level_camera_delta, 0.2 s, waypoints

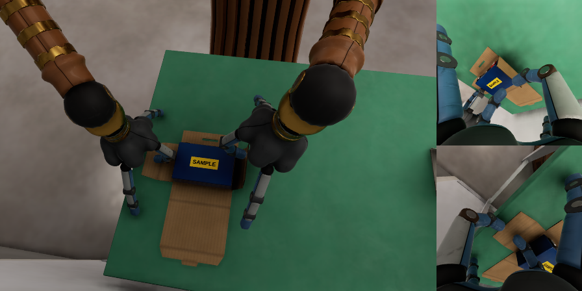R -206 701 249, 11 99 -1, 98 -11 -14, 31, tips 0 -26 162, 136 0 165, 0 25 161, -137 0 164. L 51 599 215, -27 96 4, 95 27 -14, 24, tips 0 22 163, 144 0 159, 0 -22 163, -146 0 157. Base. Camera 708, -3 93 38, 100 3 0

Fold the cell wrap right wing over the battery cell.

R496500500500500500494t500504501i510500493m500497502r492500493 L500500500500500500501t500501500i502500498m500500500r500500500 B500500500
